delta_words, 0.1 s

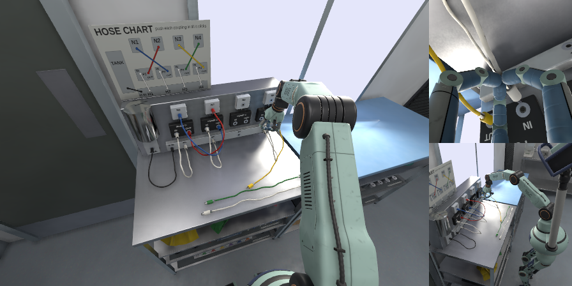R 288 571 684, -6 98 19, -71 -18 68, 1, tips 0 -7 134, 10 5 135, -6 2 134. Base. Head -15 45. Camera 696, 0 71 71, 100 0 0

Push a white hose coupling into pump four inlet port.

R up 2 away 5 close 1t500508495i487494491m511495491 B500500500 E499500
